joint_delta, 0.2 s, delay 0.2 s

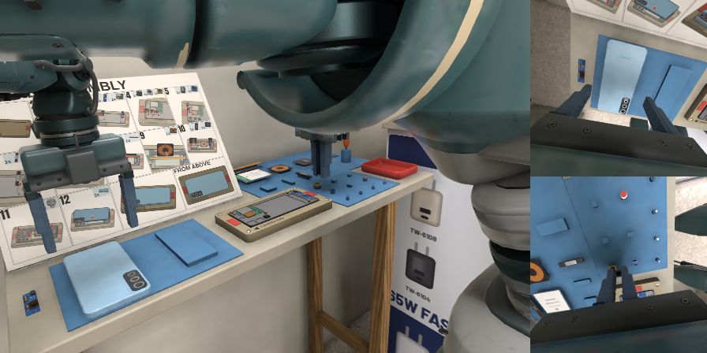R joints 76 38 -86 116 -102 91 -13, 383 -115 44, 0 0 -100, -100 -1 0, 11. L joints 86 79 -92 122 -94 86 43, 362 341 74, 0 0 -100, 1 -100 0, 92. Torso joints 381. Base. Camera -116 395 271, 77 -56 -31, -60 -80 -6

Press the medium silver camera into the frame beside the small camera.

R498394495477492516581497
